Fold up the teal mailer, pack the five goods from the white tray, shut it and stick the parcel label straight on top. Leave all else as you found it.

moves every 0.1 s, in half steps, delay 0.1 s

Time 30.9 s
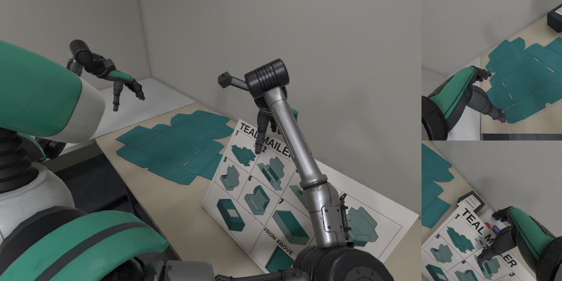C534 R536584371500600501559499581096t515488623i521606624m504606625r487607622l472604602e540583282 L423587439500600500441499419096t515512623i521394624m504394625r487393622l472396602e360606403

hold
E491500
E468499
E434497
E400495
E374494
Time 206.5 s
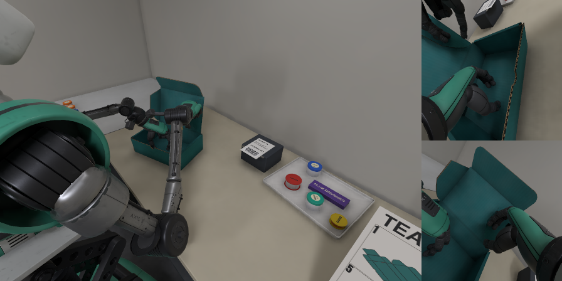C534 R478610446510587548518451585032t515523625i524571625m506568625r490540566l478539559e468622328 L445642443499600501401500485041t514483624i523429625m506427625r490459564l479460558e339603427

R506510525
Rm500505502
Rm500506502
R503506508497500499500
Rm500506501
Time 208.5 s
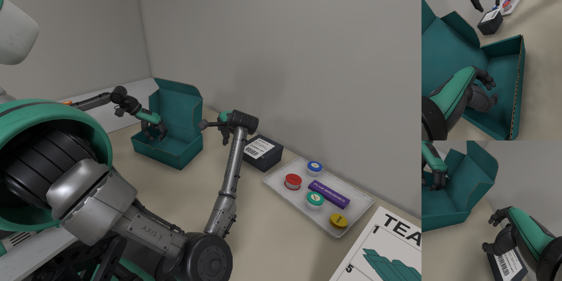C534 R515609412494594535497465594051t515514625i524580625m506580625r490540566l478539559e492604301 L435627444502600496400502492009t517460620i522436624m506436622r490460563l478461557e330598430

R604514459487530501500 L412448536495518492500t499504503i501499501m500499502r500500502l500500502
R604514459487530501500 L412458548495518489500t502477492i499512497m499512496r500500498l501499498
R603514457488530500500 L417470563495518489500t500501501i500502501m500501501r499500500l501500500
R602512456489532502500 L421480575498516489500r500500501l500500501
R601512454489532502500 L427488583503514489500
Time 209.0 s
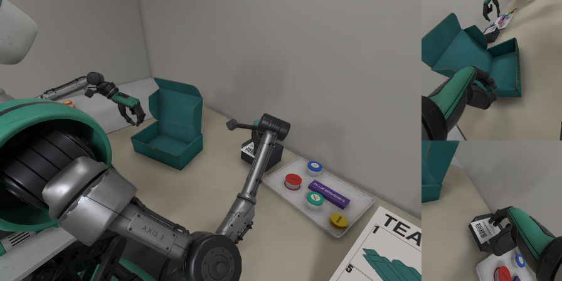C534 R543612401500597525524475594052t515514625i524580625m506581625r490540566l478539559e496599299 L414617457511599493401512508016t516467623i523436625m506436625r490460565l479461559e313590428

R601514454490532499500 L430494584504512488500
R600516452490532499500 L428498582505512490500
R600514452491532501500 L430500576505512490500e486486500
R599516451491532501500 L453500550505508492500
R598518449490532499500 L482500520
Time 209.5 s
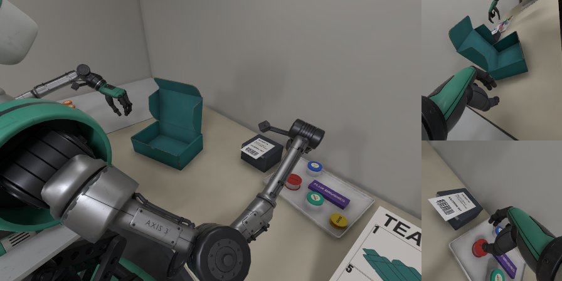C534 R569616388504599516550484585052t515514625i524580625m506581625r490540566l478539559e500594301 L397615477521598496404521518023t515472625i523435626m506434626r490460566l478461560e308587427

R597520447490534499500
R597524447491534501500 L502500499
R590534449491536501500
R582544454491536501500
R550534471493524500500
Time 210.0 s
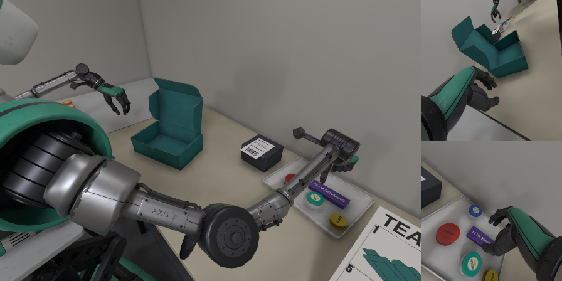C534 R593624374505600507574492567052t515514625i524580625m506581625r490540566l478539559e504589309 L397615477521598496404521518023t515472625i523435626m506434626r490460566l478461560e308587427

R520514490
hold
hold
hold
hold
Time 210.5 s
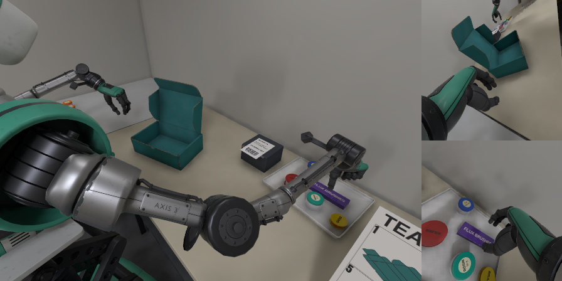C534 R596626373506600505576492564052t515514625i524580625m506581625r490540566l478539559e504588310 L397616477520598496404521518023t515472625i523435626m506434626r490460566l478461560e308587427

L499498498
R498500497 L498498497
L496498498
hold
L499498498
hold
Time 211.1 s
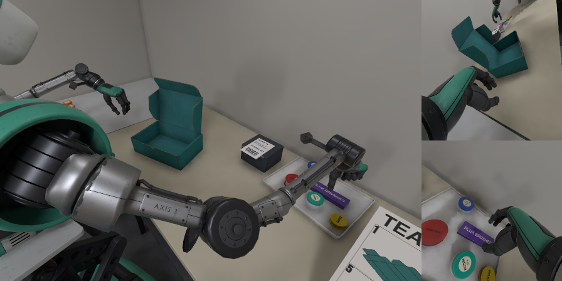C534 R596626373506600505576492564052t515514625i524580625m506581625r490540566l478539559e504588310 L396615476520598496404521518023t515472625i523435626m506434626r490460566l478461560e307587427

R500502500500502500500
R499526498500504500500
R500552496500506500500
R500560496500506500500
R501548497t500504500i500498500m500498500
R500532500t500510500i500492500m500493500
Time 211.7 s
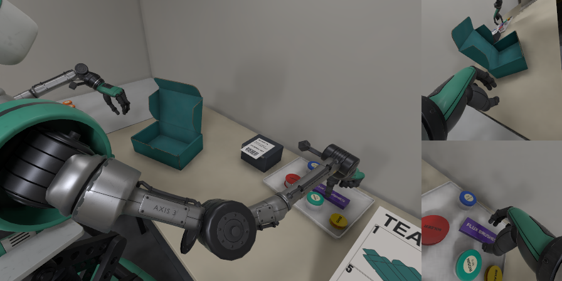C534 R596636372506600505579492561051t515514625i524580625m506580625r490540566l478539559e502592310 L396615476520598496404521518023t515472625i523435626m506434626r490460566l478461560e307587427

R500522500t500514500i500488500m500488500
Rt500512500i500488500m500488500
R499504498t500500499i499500500m500498500 L500500500
Rt501508498i499498499m500499499r500500499
Rt502517495i499494498m500495497r500500497l501500497
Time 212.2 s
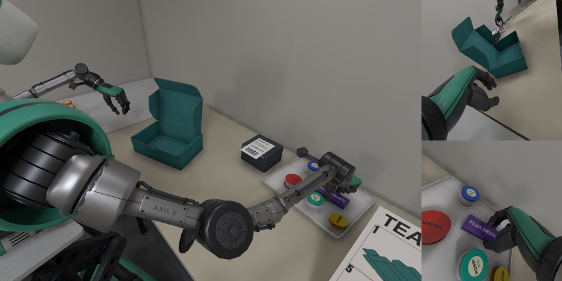C534 R596639372506600505579492561037t515521625i524573626m506573626r490540566l478539559e502592311 L396615476521598496404521518023t515472625i523435626m506434626r490460566l478461560e307587427

Rt502522494i499490498m499491497
R500502500i499490498r500500497
Rt502521495i499489498m499490498r499500497l500500498
R500500500m500490497l500500498
R500490500r500500497l500501498
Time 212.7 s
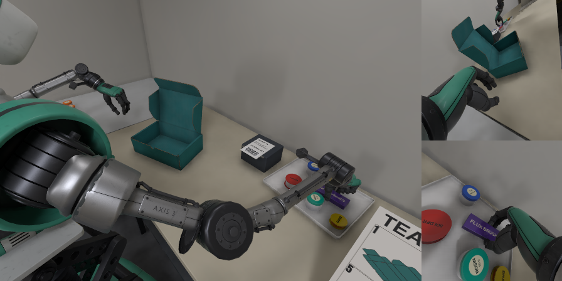C534 R595639372506600505579492561034t515523624i524572625m506573625r490540561l479539556e502592311 L396615476520598496404521518023t515472625i523435626m506434626r490460566l478461560e307587427

R500476500
R500448500r500501497l500501498
R500426500
R500442500
R500476500r500501498l500501498
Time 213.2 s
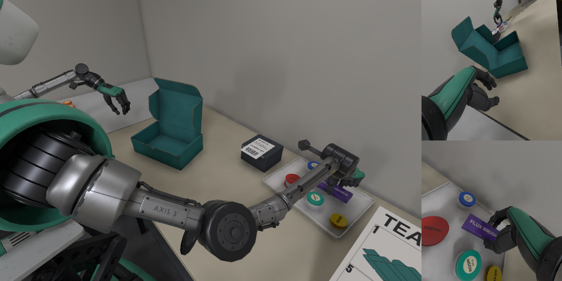C534 R596628372506600505579492561034t515523624i524572625m506573625r490541558l478541553e503589309 L396615476520598496404521518023t515472625i523435626m506434626r490460566l478461560e307587427

hold
hold
R467478518498496501500r499502499
R431458536497494499500
R411456546496492498500
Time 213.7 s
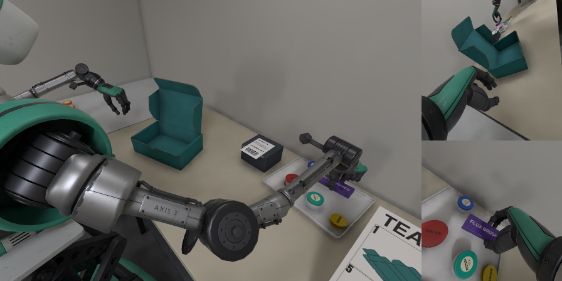C534 R591624374506600504578493562034t515523624i524572625m506573625r490543556l478542551e503590306 L396615476520598496404521518023t515472625i523435626m506434626r490460566l478461560e307587427

R406470549496492500500
R404478550497494502500
R405484547497494502500
R402488547498492501500
R401488545498492501500
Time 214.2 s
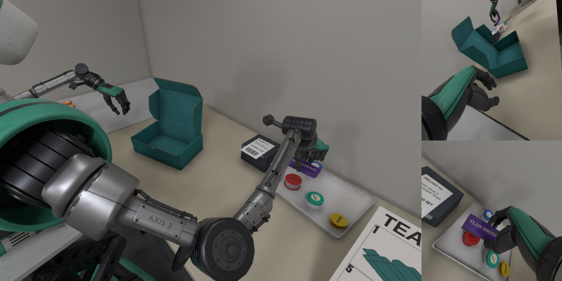C534 R567617386507600502574494567034t515523624i524572625m506573625r489543556l478542551e500594301 L396615476520598496404521518023t515472625i523435626m506434626r490460566l478461560e307587427

R398490544498494501500
R400490543498494501500
R401492542500494500500
R401492542500494500500
R399492539500494500500
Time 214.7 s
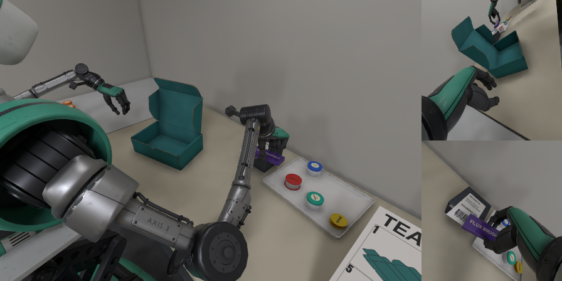C534 R541615398507600502570494571034t515523624i524572625m506573625r489543556l478542551e497598303 L396615476520598496404521518023t515472625i523435626m506434626r490460566l478461560e307587427

R399490539502492499500
R400492536502492499500
R399494534502494499500
R399494534502494499500
R399494534502494499500
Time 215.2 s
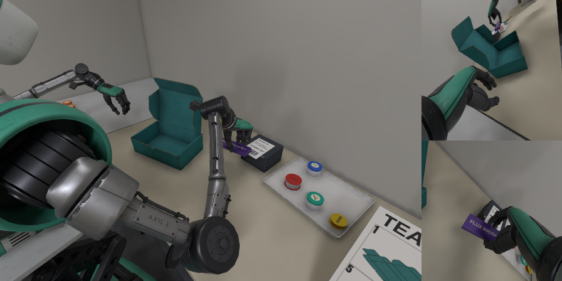C534 R515613407509600503566492574034t515523624i524572625m506573625r489543556l478542551e494604311 L396615476520598496404521518023t515472625i523435626m506434626r490460566l478461560e307587427

R399494534502494499500
R399494534502492499500
R398496537502492499500
R400498541503494501500
R403498544503494501500
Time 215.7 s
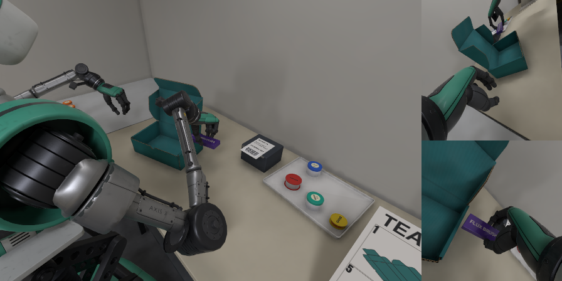C534 R488612417510599506561489578034t515523624i524572625m506573625r489543556l478542551e488609325 L396615476520598496404521518023t515472625i523435626m506434626r490460566l478461560e307587427

R406502549503492501500
R414508558503492501500e467504565
R426516567502492503500e466500563
R453532576500492507500e469500552
R480546574497492511500
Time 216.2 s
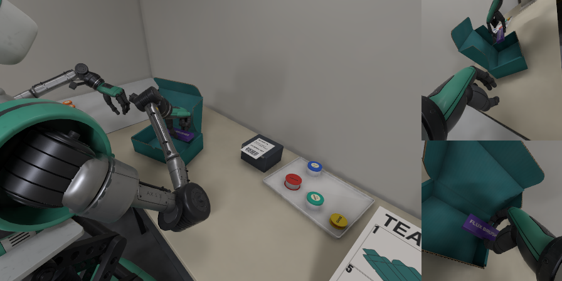C534 R466614432508599508556489582034t515523624i524572625m506573625r489543556l478542551e479610341 L396615476520598496404521518023t515472625i523435626m506434626r490460566l478461560e307586427

R497534549
hold
hold
hold
hold
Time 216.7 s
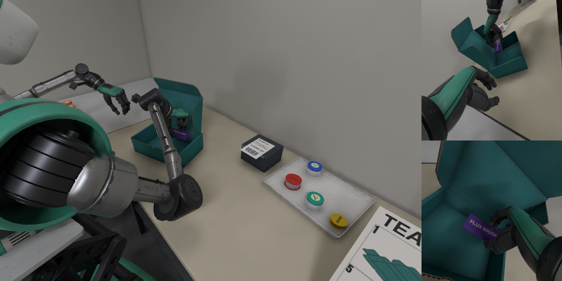C534 R464619440504600507554492584034t515523624i524572625m506573625r489543556l478542551e477610344 L396615476520598496404521518023t515472625i523435626m506434626r490460566l478461560e307587427

hold
hold
hold
R500528500500498500500
R501556502
R501572502500498500500
